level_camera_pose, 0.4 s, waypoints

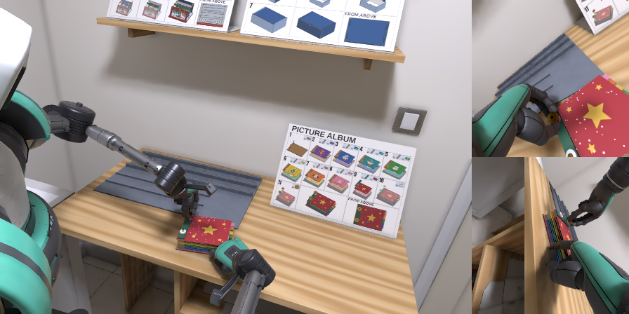R 36 679 660, 15 90 42, -66 -22 72, 0, tips 33 78 94, 29 110 121, 6 40 64, -10 37 59, -22 37 54. L -96 613 805, -1 100 5, -20 5 -98, 15, tips 15 -33 123, 24 -63 125, 6 -62 125, -10 -40 60, -21 -40 54. Base. Camera 679, 3 45 89, 100 -8 0
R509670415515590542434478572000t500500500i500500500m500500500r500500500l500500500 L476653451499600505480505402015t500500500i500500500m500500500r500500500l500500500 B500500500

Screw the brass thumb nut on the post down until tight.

R509670415516590541434478572000i500497499 L476654452502600504414503449000t502484495i498511497m500509497r500499498l500499498
